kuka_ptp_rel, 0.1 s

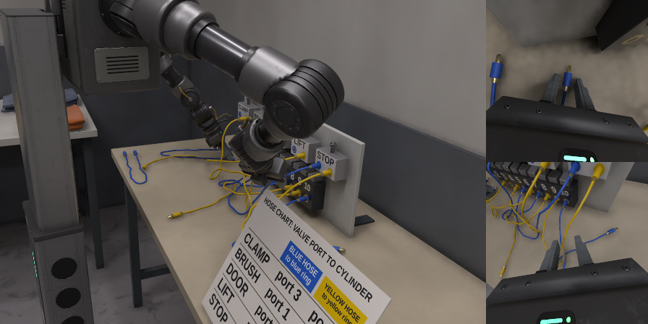R joints 56 64 -121 129 23 -41 60, 399 -265 194, 61 35 -71, 50 -87 0, 30. L joints 55 37 -110 58 -8 0 83, 605 342 20, 47 -28 -84, -51 -86 0, 30. Torso joints 943. Base. Camera -240 -1161 687, 48 79 -37, 86 -51 3

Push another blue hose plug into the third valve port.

R: PTP_REL {A1 -0.09, A2 -0.02, A3 0.01, A4 0.12, A5 0.16, A6 -0.14, A7 -0.20}
L: PTP_REL {A1 -0.01, A2 0.10, A3 0.01, A4 0.12, A5 0.06, A6 -0.03, A7 -0.03}
